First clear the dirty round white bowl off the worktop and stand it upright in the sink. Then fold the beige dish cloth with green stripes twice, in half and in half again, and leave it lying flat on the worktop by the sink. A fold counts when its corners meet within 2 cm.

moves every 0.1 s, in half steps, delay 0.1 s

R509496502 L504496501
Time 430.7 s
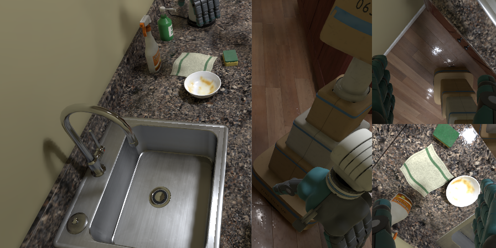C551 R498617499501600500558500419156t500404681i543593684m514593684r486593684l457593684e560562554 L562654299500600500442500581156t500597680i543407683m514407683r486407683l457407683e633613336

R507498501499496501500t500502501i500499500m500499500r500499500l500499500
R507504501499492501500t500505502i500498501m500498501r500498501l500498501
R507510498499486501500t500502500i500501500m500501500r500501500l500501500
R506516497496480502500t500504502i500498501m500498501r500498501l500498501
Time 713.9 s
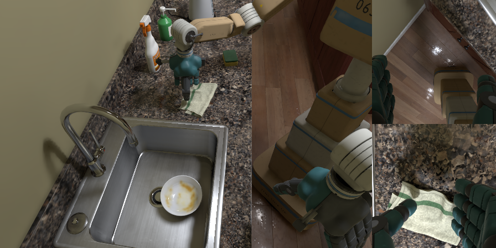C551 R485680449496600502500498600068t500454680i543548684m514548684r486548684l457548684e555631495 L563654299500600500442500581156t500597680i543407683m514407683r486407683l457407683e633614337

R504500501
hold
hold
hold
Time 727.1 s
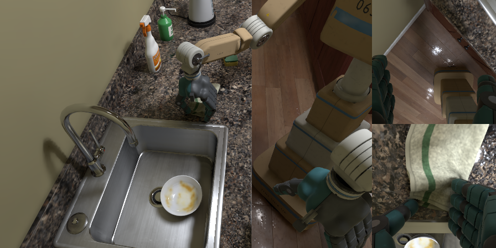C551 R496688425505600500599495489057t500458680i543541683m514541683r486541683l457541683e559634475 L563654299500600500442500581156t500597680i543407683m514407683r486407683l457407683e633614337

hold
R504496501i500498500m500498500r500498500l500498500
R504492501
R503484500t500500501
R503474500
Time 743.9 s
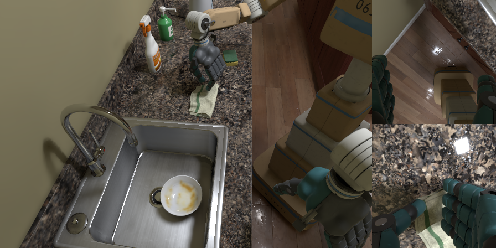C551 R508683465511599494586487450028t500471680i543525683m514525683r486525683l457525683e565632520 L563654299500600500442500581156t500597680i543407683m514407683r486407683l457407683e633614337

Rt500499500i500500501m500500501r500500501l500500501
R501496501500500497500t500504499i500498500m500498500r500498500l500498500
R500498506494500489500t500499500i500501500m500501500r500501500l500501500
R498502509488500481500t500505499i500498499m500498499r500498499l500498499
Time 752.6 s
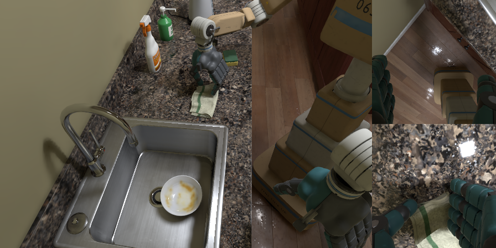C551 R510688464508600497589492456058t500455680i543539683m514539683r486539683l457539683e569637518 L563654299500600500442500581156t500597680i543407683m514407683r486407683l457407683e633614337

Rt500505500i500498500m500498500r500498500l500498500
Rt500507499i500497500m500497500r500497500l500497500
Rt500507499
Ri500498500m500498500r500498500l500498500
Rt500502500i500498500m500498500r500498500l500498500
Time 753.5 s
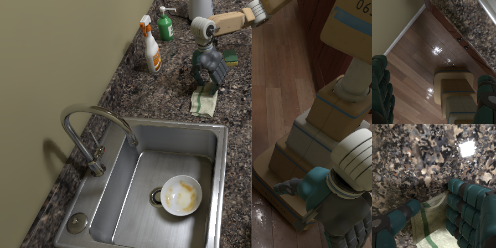C551 R510688464508600497589492456048t500461679i543535683m514535683r486535683l457535683e569637518 L563654299500600500442500581156t500597680i543407683m514407683r486407683l457407683e633614337

R503470500500496500500t500495501i500506500m500506500r500506500l500506500
R503470503501490501500t500497501i500504500m500504500r500504500l500504500
R500472500500480503500t500492500i500508500m500508500r500508500l500508500
R496478496500472503500t500497500i500502500m500502500r500502500l500502500
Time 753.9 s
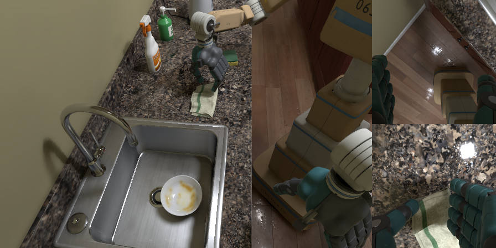C551 R510682465507600497592493460055t500458680i543539683m514539683r486539683l457539683e568635519 L563654299500600500442500581156t500597680i543407683m514407683r486407683l457407683e633614337

R493484496500468503500t500493500i500507500m500507500r500507500l500507500
R491488495500466503500t500497500i500502500m500502500r500502500l500502500
R488488492500466506500t500492500i500507500m500507500r500507500l500507500
R488488489500466506500t500497500i500502500m500502500r500502500l500502500
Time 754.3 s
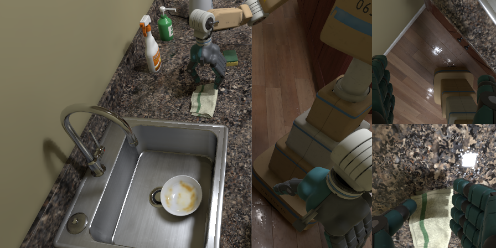C551 R508680464505600499599494484065t500453680i543544683m514544683r486544683l457544683e566634518 L563654299500600500442500581156t500597680i543407683m514407683r486407683l457407683e633614337

R487488488502466504500t500492500i500507500m500507500r500507500l500507500
R484490488502468504500t500497500i500502500m500502500r500502500l500502500
R484492488500468506500t500492500i500507500m500507500r500507500l500507500
R487492488499466504500t500497500i500502500m500502500r500502500l500502500
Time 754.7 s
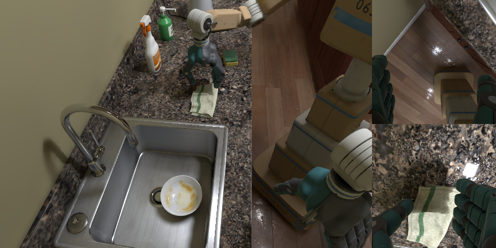C551 R503678461502600500599498513076t500448680i543550683m514550683r486550683l457550683e563634513 L563654299500600500442500581156t500597680i543407683m514407683r486407683l457407683e633614337

R488492489500466503500t500493500i500507500m500507500r500507500l500507500
R490492491500468503500t500497500i500502500m500502500r500502500l500502500
R490492491500468503500t500493500i500506500m500506500r500506500l500506500
R490490491500466503500t500497500i500502500m500502500r500502500l500502500
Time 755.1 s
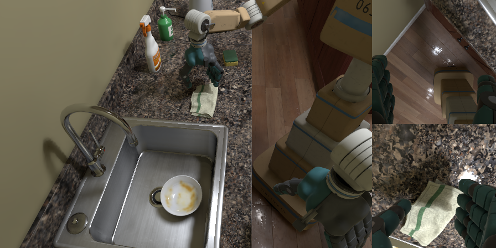C551 R501678459501600500594499535085t500443680i543554683m514554683r486554683l457554683e562634511 L563654299500600500442500581156t500597680i543407683m514407683r486407683l457407683e633614337

R488490489499466501500t500494500i500506500m500506500r500506500l500506500
R488490489500468500500t500497500i500502500m500502500r500502500l500502500
R488490489500468500500t500494500i500505500m500505500r500505500l500505500
R488490486499466501500t500497500i500502500m500502500r500502500l500502500
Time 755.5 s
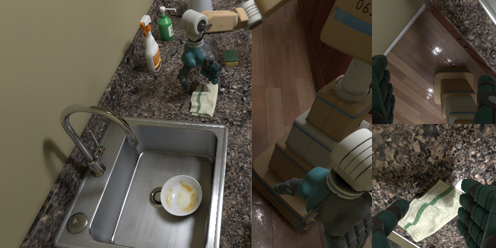C551 R497676456500600500582499558094t500439680i543558683m514558683r486558683l457558683e560633507 L563654299500600500442500581156t500597680i543407683m514407683r486407683l457407683e633614337

R488492486500466503500t500495500i500505500m500505500r500505500l500505500
R489492485501468501500t500497500i500502500m500502500r500502500l500502500
R489494485500468500500t500495500i500505500m500505500r500505500l500505500
R490494488500468500500t500497500i500502500m500502500r500502500l500502500
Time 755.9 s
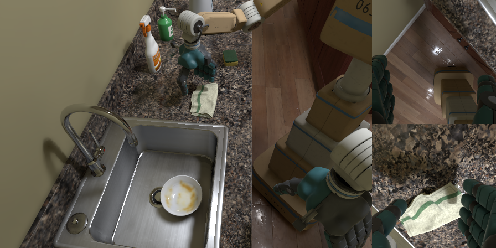C551 R494675453500600501564499577101t500435681i543562684m514562684r486562684l457562684e558632503 L563654299500600500442500581156t500597680i543407683m514407683r486407683l457407683e633614337

R490494488499466501500t500495500i500504500m500504500r500504500l500504500
R489494485499466501500t500497500
R489494485501470501500t500496500i500504500m500504500r500504500l500504500
R492494485501476501500
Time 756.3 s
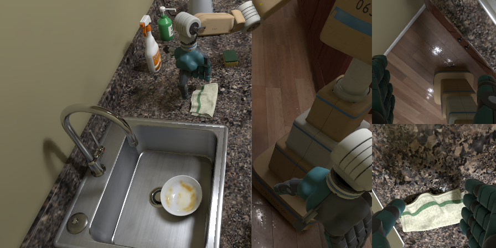C551 R491675450500600500542500591108t500432681i543566684m514566684r486566684l457566684e556631500 L563654300500600500442500581156t500597680i543407683m514407683r486407683l457407683e633614337

R497496489499482501500t500497500
R497494494499488501500
R499494499500494500500i500501500m500501500r500501500l500501500
hold
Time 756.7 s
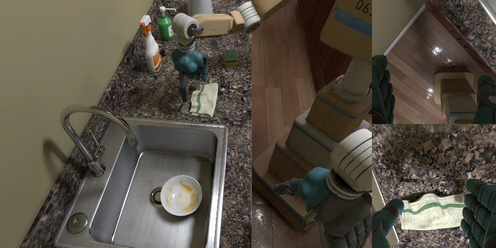C551 R489675448500600500530500595113t500429681i543568684m514568684r486568684l457568684e554630496 L563654299500600500442500581156t500597680i543407683m514407683r486407683l457407683e633614337

hold
hold
R504496498500498503500
R506496497500496503500
R507496495500494500500
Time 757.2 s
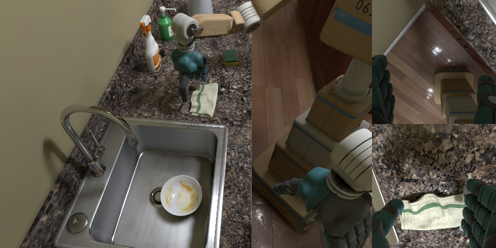C551 R489675448500600500529500596113t500429681i543568684m514568684r486568684l457568684e554630496 L563654299500600500442500581156t500597680i543407683m514407683r486407683l457407683e633614337

R505496494500490500500
R504498493501488501500
R505500491501486501500
R504502493500486503500
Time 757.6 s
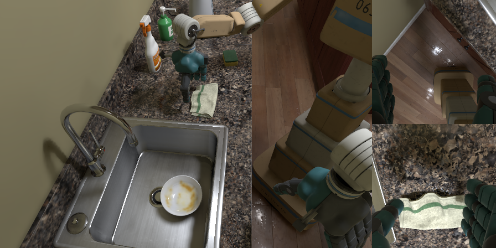C551 R490675447499600501523500597113t500429681i543568684m514568684r486568684l457568684e555631495 L563654299500600500442500581156t500597680i543407683m514407683r486407683l457407683e633614337

R504502496500488503500
R504502496501488501500
R505502494501486501500
R507502495500486503500
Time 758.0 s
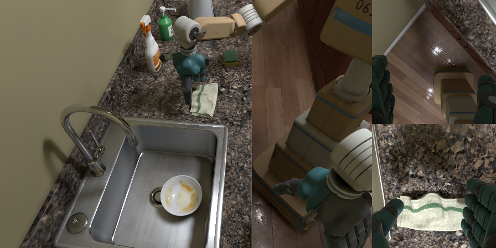C551 R490676446498600501513499599113t500429681i543568684m514568684r486568684l457568684e556632494 L563654299500600500442500581156t500597680i543407683m514407683r486407683l457407683e633614337

R507504498500486503500
R506504497501486501500t500502500i500499500m500499500r500499500l500499500
R504506496501488501500t500500499
R504506496500488503500t500502500
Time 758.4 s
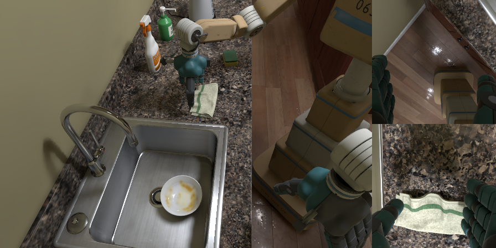C551 R490678445496600502500498600113t500429681i543568684m514568684r486568684l457568684e557633493 L563654299500600500442500581156t500597680i543407683m514407683r486407683l457407683e633614337

R506506500500486503500t500499500
R506506500501488501500t500499500
R503508500501490501500
R503510500
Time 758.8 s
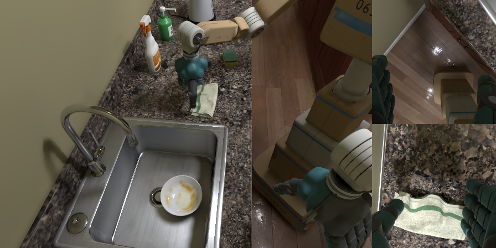C551 R491680444495600502492498600112t500429681i543568684m514568684r486568684l457568684e558634493 L563654299500600500442500581156t500597680i543407683m514407683r486407683l457407683e633614337

R504512501
R504510498
R504508498
R503502500
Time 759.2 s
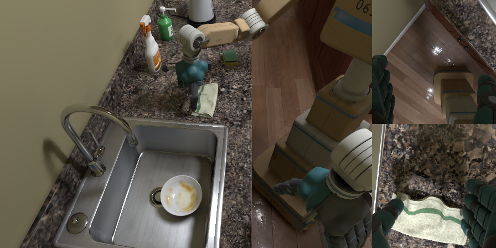C551 R491684444495600502490498599112t500429681i543568684m514568684r486568684l457568684e560636492 L563654299500600500442500581156t500597680i543407683m514407683r486407683l457407683e633614337

hold
hold
hold
R503498500
R503502500
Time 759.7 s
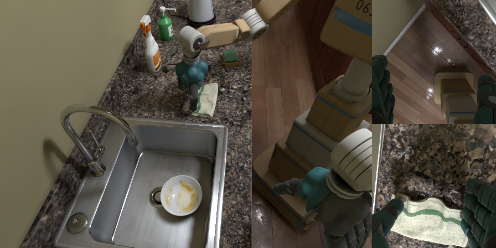C551 R491685444495600502490498599112t500429681i543568684m514568684r486568684l457568684e560636492 L563654299500600500442500581156t500597680i543407683m514407683r486407683l457407683e633614337

R503506500
R503506500
R503504500
R503504500
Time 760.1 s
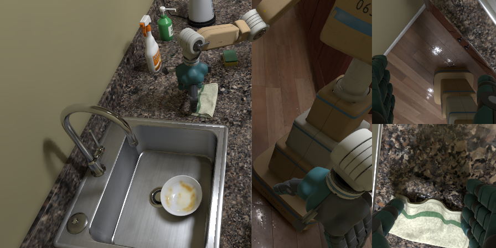C551 R490686444495600502490498599112t500429681i543568684m514568684r486568684l457568684e560636492 L563654299500600500442500581156t500597680i543407683m514407683r486407683l457407683e633614337

R504506498
R504504498
R503502500
R503496500
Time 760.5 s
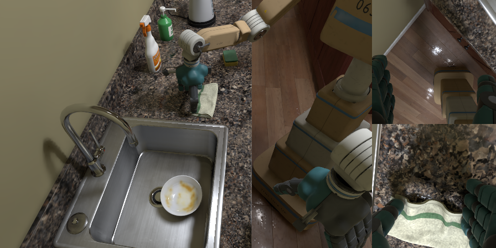C551 R491688444495600502490498599112t500429681i543568684m514568684r486568684l457568684e561636491 L563654299500600500442500581156t500597680i543407683m514407683r486407683l457407683e633614337

hold
Rl500501500
hold
R504496501
hold
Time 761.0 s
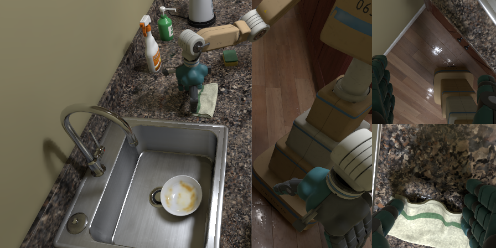C551 R491687444495600502490498599113t500429681i543568684m514568684r486568684l457568684e560636492 L563654299500600500442500581156t500597680i543407683m514407683r486407683l457407683e633614337

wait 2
Rt500498500i500502500m500502500r500502500l500502500
R504498501
R503498503500502500500t500496500i500503500m500503500r500503500l500505500
hold
R504498501t500494499i500503500m500503500r500503500l500506499
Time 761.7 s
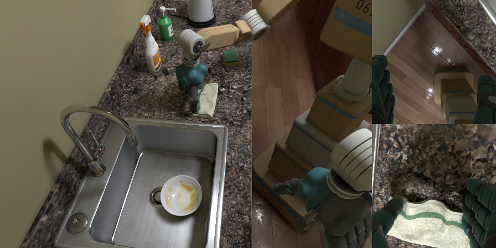C551 R491688444495600501491498600118t500427681i543570684m514570684r486570684l457570684e560636492 L563654299500600500442500581156t500597680i543407683m514407683r486407683l457407683e633614337

R504498501500502500500
R504496501t500493499i500504500m500504500r500504500l500507499
R503496503501502501500t500494499l500507499
Rt500493499i500503500m500503500r500503500l500508499
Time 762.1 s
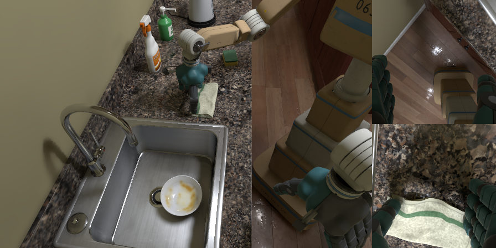C551 R491688445495600502492498600126t500422680i543574684m514574684r486574684l457574684e561636492 L563654299500600500442500581156t500597680i543407683m514407683r486407683l457407683e633614337

R504498501500502500500i500502500m500502500r500502500l500507499
Rt500494500i500503500m500503500r500503500l500508499
R504498501499502501500t500495500l500508499
Rt500495500i500502500m500502500r500502500l500508499
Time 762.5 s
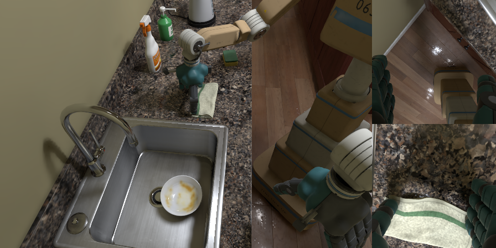C551 R491688445495600502493498600134t500417680i543578683m514578683r486578683l457578683e561636492 L563654299500600500442500581156t500597680i543407683m514407683r486407683l457407683e633614337

R503496503500502500500l500507499
Rl500507499
R504498501t500500501
Rt500503501l500501500
Rt500507502i500497500m500497500r500497500l500498500
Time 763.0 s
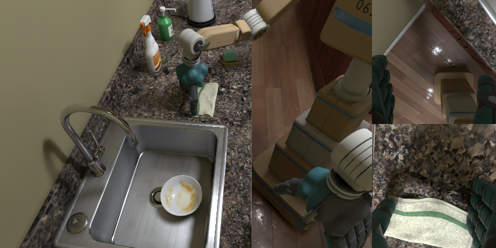C551 R491688445495600501494499600140t500414680i543580683m514580683r486580683l457580683e561637493 L563654299500600500442500581156t500597680i543407683m514407683r486407683l457407683e633614337

R503498500t500510503i500496501m500496501r500496501l500496501
Rt500509502
hold
Rt500503500
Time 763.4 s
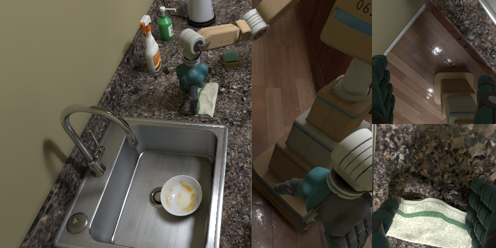C551 R491688445495600501494499600130t500420682i543577684m514577684r486577684l457577684e561636493 L563654299500600500442500581156t500597680i543407683m514407683r486407683l457407683e633614337

Rt500501500
Rt500499500
Rt500499499i500501499m500501499r500501499l500501499
Rt500498499
R503496500
R504496501499500501500
R503496500
Rt500499500i500501500m500501500r500501500l500501500
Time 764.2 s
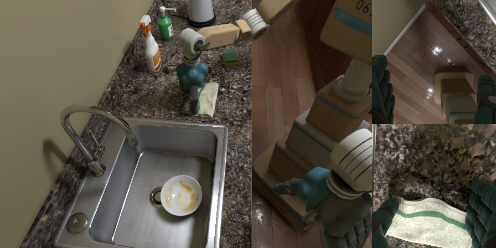C551 R491688445495600500494499600132t500420681i543577683m514577683r486577683l457577683e561637493 L563654299500600500442500581156t500597680i543407683m514407683r486407683l457407683e633614337

R503496497501502501500t500496500i500504500m500504500r500504500l500504500
R501498496t500495500i500505500m500505500r500505500l500505500
R501498496t500495500l500505500
R503496497499502501500t500495500i500503500m500503500r500503500l500505500
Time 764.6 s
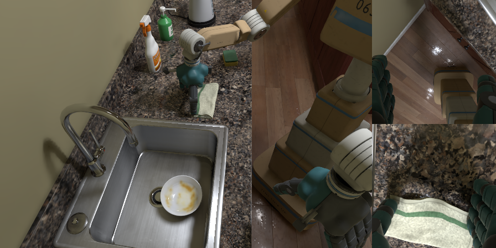C551 R491688444495600501495499600140t500416681i543582683m514582683r486582683l457582683e561637493 L563654299500600500442500581156t500597680i543407683m514407683r486407683l457407683e633614337

hold
R503498500500500500500t500496499
hold
hold
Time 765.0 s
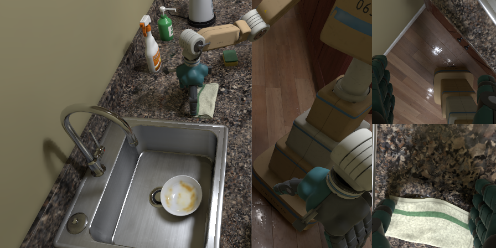C551 R491688444494600501495499600145t500412680i543584683m514584683r486584683l457584683e561637493 L563654299500600500442500581156t500597680i543407683m514407683r486407683l457407683e633614337

R503492500
R503488500
R503484500t500501500
R503480500t500503500i500497500m500497500r500497500l500498500
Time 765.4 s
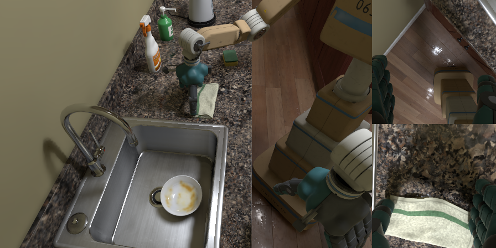C551 R491687444495600501495499600147t500411680i543584683m514584683r486584683l457584683e561636493 L563654299500600500442500581156t500597680i543407683m514407683r486407683l457407683e633614337

R503478500500502500500t500504502i500498501m500498501r500498501l500498501
R504480498500504500500t500510503i500495501m500495501r500495501l500496501
R507482498499508499500t500518504i500493502m500493502r500493502l500493502
R511482500500510497500t500504500i500496500m500496500r500496500l500496500
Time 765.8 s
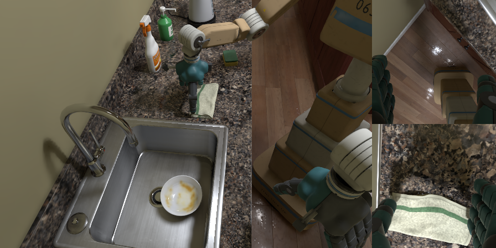C551 R491683444495600501498499600138t500417682i543581684m514581684r486581684l457581684e560636493 L563654299500600500442500581156t500597680i543407683m514407683r486407683l457407683e633614337

R513484498500512497500t500505498i500492499m500492499r500492499l500492499
R515484498500512497500t500505498i500492499m500492499r500492499l500492499
R520486499500512497500t500507498i500490499m500490499r500490499l500490499
R523486499500512497500t500509499i500489500m500489500r500489500l500489500
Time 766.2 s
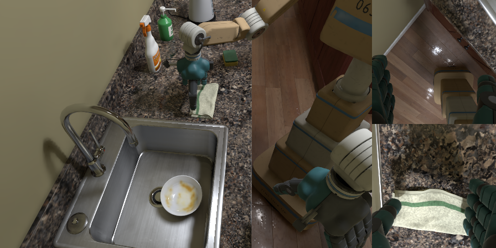C551 R493680444497600501507499600120t500425681i543571684m514571684r486571684l457571684e559635493 L563654299500600500442500581156t500597680i543407683m514407683r486407683l457407683e633614337

R525488499500510497500t500510499i500488500m500488500r500488500l500488500
R525492499500510497500t500511500i500488500m500488500r500488500l500488500
R527494498500510497500t500511500i500488500m500488500r500488500l500488500
R525492496501510499500t500512500i500488500m500488500r500488500l500488500
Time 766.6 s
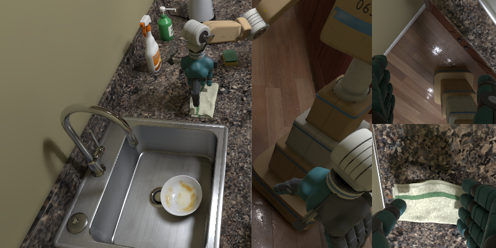C551 R499679443499600501516499599093t500437681i543556684m514556684r486556684l457556684e561637494 L563654299500600500442500581156t500597680i543407683m514407683r486407683l457407683e633614337

R520492496501508499500t500511500i500488500m500488500r500488500l500488500
R515496498t500511500i500490500m500490500r500490500l500490500
Rt500512500i500495500m500495500r500495500l500495500
R506496500t500503500i500499500m500499500r500499500l500499500
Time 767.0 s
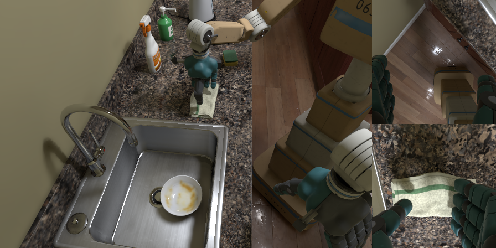C551 R502679443499600501520499598072t500447681i543545684m514545684r486545684l457545684e562638494 L563654299500600500442500581156t500597680i543407683m514407683r486407683l457407683e633614337

Rt500509499i500495499m500495499r500495499l500495499
Rt500504500i500498500m500498500r500498500l500498500
Rt500505500i500498500m500498500r500498500l500498500
R506500497t500501500i500501500m500501500r500501500l500501500
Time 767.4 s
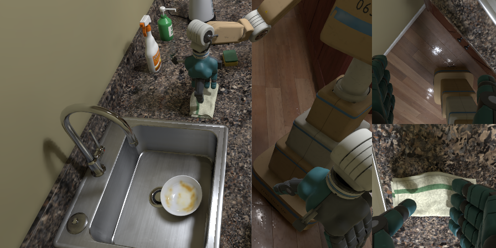C551 R502679443500600501519499598062t500454680i543542683m514542683r486542683l457542683e563638494 L563654299500600500442500581156t500597680i543407683m514407683r486407683l457407683e633614337

R508502497
R511504497
R510506498
R510506498
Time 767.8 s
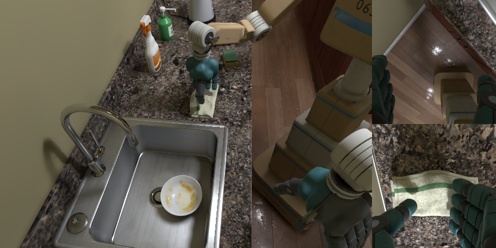C551 R503680442500600501519499598062t500454680i543542683m514542683r486542683l457542683e564639493 L563654299500600500442500581156t500597680i543407683m514407683r486407683l457407683e633614337

R510506498
R510506498
R507506498
R506506500
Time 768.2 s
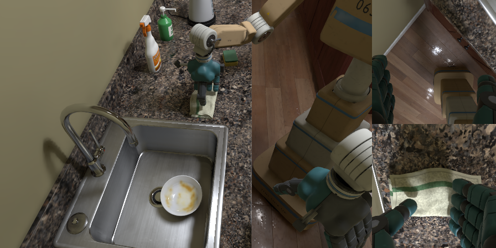C551 R504682442500600501519499598062t500454680i543543683m514543683r486543683l457543683e565640493 L563654299500600500442500581156t500597680i543407683m514407683r486407683l457407683e633614337

R506508500
R506510500
R503508500
R503508500
